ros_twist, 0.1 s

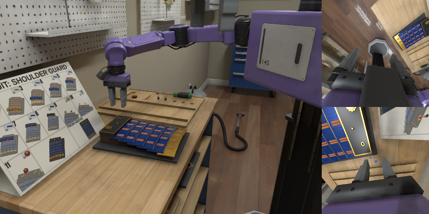R 569 -354 102, 0 0 -100, 78 -63 0, 37. L 485 157 434, 0 0 -100, 0 -100 0, 94. Base. Camera 762 610 462, -34 -87 -36, -93 36 1

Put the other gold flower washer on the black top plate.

right_twist: {linear: {x: -0.057, y: -0.159, z: -0.005}, angular: {x: -0.01, y: -0.02, z: -0.04}}
right_gripper: {position: 0.037}
left_twist: {linear: {x: 0.000, y: 0.000, z: 0.000}, angular: {x: 0.00, y: 0.00, z: 0.00}}
left_gripper: {position: 0.094}
cmd_vel: {linear: {x: 0.000, y: 0.000}, angular: {z: 0.00}}
